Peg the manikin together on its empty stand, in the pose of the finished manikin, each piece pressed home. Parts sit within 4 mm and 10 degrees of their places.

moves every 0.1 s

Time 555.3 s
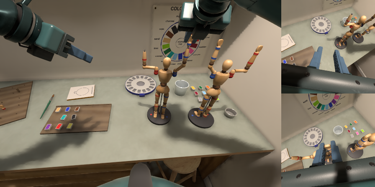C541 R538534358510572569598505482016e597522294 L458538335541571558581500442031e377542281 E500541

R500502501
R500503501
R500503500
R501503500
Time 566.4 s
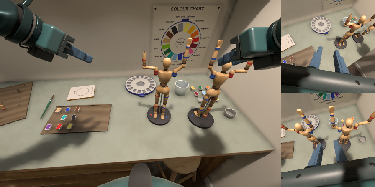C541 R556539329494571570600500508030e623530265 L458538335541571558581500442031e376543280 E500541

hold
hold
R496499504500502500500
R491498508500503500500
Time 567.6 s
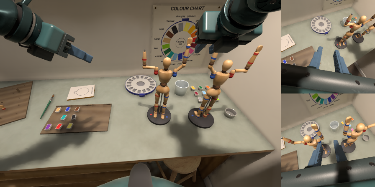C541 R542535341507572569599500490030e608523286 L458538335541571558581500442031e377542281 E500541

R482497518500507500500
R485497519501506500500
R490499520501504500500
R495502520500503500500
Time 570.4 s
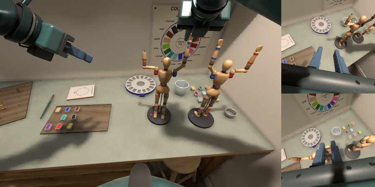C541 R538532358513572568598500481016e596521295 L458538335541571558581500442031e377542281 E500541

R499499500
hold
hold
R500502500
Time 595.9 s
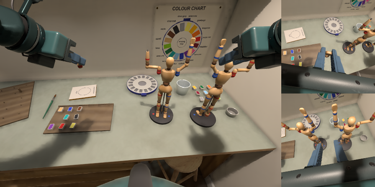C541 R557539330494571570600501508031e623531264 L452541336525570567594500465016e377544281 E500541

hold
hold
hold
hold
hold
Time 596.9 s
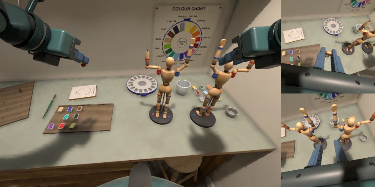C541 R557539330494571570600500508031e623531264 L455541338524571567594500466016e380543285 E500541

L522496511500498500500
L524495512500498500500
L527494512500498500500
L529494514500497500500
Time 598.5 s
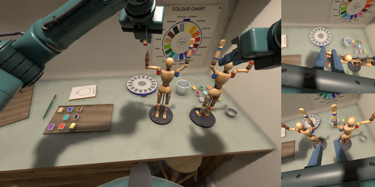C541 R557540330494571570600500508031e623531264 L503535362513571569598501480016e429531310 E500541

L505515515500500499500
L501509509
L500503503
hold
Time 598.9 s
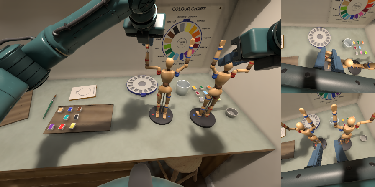C541 R557540330494572570600500508031e623531264 L504539367514571569598500480016e430533311 E500541

hold
L500501500
L501501499
L501501499
L500502500
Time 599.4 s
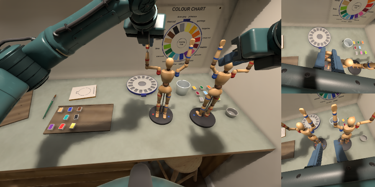C541 R557540330494571570600500508031e623531264 L504539366514571569598500480016e430533311 E500541

hold
hold
hold
L501500500
hold
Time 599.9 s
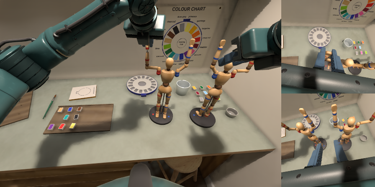C541 R557540330494571570600500508031e623531264 L504540367514571569598500480016e430534311 E500541

L501500499
hold
hold
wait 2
L501501500
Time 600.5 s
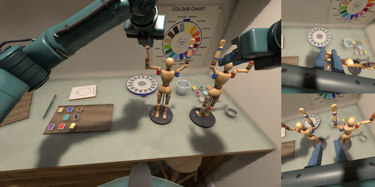C541 R557540330494572570600500508031e623531264 L504540366514571569598500480016e430534311 E500541

L501502501
L500503501
L500503500
L500503500
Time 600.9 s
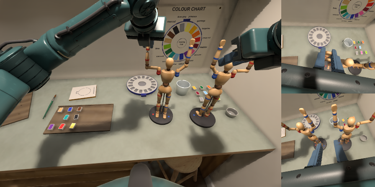C541 R557540330494572570600500508031e623531264 L505541366514571569598500481016e430534311 E500541

L500503500
L500503500
L500504500
L500504500
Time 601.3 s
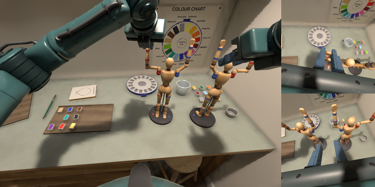C541 R557540330494572570600500508031e623531264 L505542366514571569598500481016e430535311 E500541

L500504500
L500504500
L501504500
L501505500
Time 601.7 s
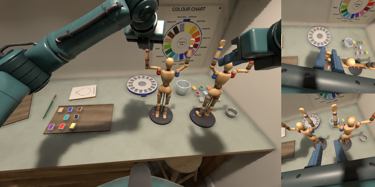C541 R557540330494571570600500508031e624531264 L504542366514571569598500481016e430535311 E500541

hold
hold
hold
L501504501
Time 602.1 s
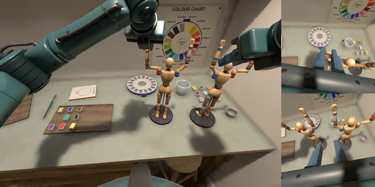C541 R557540330494571570600500508031e624531264 L504542366514570570598500481016e430536311 E500541

L502503500
L502501500
L502500501
hold
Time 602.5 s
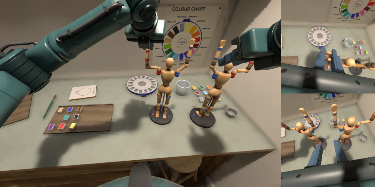C541 R557540330494572570600500508031e624531264 L505542366513571569598500481016e430535311 E500541

L501500500
hold
hold
hold
L501499500
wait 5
L501500500500500500516
hold
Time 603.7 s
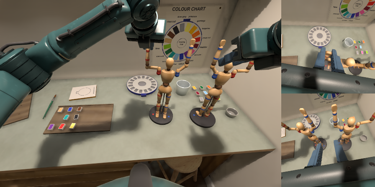C541 R557540330494572570600500508031e624531264 L505542366513571569598500481018e431535311 E500541

hold
hold
hold
hold
hold
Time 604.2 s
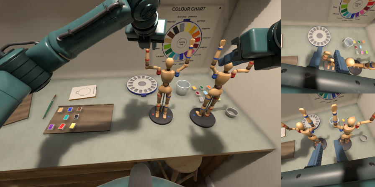C541 R557540330494572570600500508031e623531264 L505542366513571569598500481032e431535311 E500541

L498498491
L496496482
L495496477
L493497477500501500500
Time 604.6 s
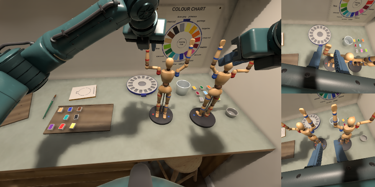C541 R557540330494571570600500508031e623531264 L504541360514571569598500481032e429535310 E500541

L489498478500502500500
L484498479500503500500e479500496
L479499480500505500500
L475500481500506500500
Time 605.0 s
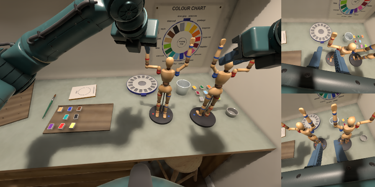C541 R557539330494572570600501508031e623531264 L499539352516571569597500477032e420535309 E500541

L471502481499507500500
L468503480500508501500
L467502480500508500500
L468501481500508500500
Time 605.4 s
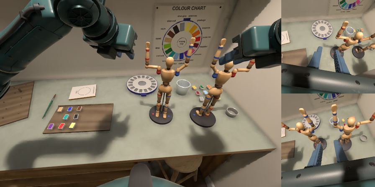C541 R557539330494571570600501508031e623531264 L484540343524570567594500465032e405539303 E500541

L468501481499508500500
L468501481499508500500
L469502481500508500500
L470502482500508500500
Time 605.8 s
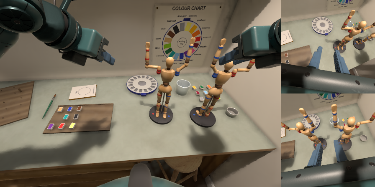C541 R557539330494572570600501508031e623531264 L473540335531571563590500456032e389543294 E500541

L473502484500507500500
L475501485500506500500
L477501486500506501500
L479500486500505501500
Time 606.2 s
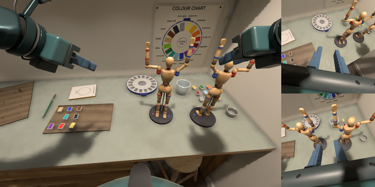C541 R557539330494572570600501508031e623531264 L460541328538570560584500446032e378546281 E500541

L481500487499505500500e480498472
L483500489499504500500e482497473
L490500494
L497500498500501500500
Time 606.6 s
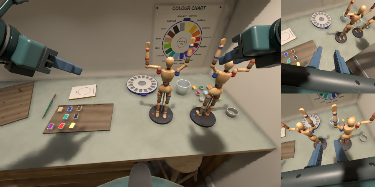C541 R557539330494571570600500508031e623531264 L453541323541571557581500442032e371545272 E500541

L500501500
hold
hold
hold
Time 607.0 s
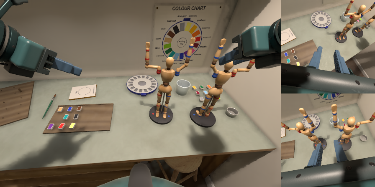C541 R557539330494572570600500508031e623531264 L453541323541571557581500441032e371545271 E500541

hold
hold
hold
hold
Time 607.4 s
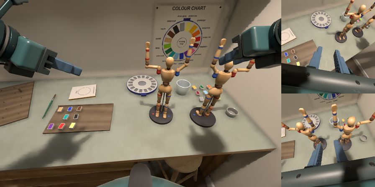C541 R557539330494572570600500508031e623531264 L453541323541571557581500441032e371545271 E500541

done
